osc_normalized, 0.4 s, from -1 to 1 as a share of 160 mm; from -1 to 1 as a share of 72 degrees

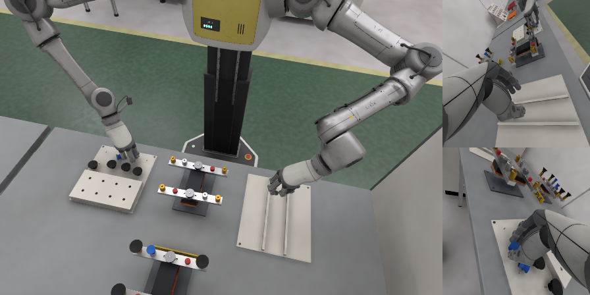R 466 -269 28, 0 0 -100, 71 71 0, 17, tips 15 31 134, 26 64 136, 6 66 135, -10 43 71. L 540 295 134, 0 0 -100, -37 93 0, 40, tips 14 -23 134, 26 -79 135, 7 -79 135, -11 -43 71. Base. Camera 968 138 860, -59 -8 -80, -20 98 5

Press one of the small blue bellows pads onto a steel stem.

[0.000, 0.000, 0.000, 0.000, 0.000, 0.000, 1.00, 0.013, 0.091, -0.029, -0.005, -0.036, -0.014, 0.000, -0.020, -0.016, 0.000, -0.001, -0.017, 0.000, 0.000, 0.000, 0.000, 0.000, 0.000, 0.24, 0.000, 0.000, 0.000, 0.000, 0.000, 0.000, 0.000, 0.000, 0.000, 0.000, 0.000, 0.000, 0.000, 0.000, 0.000]
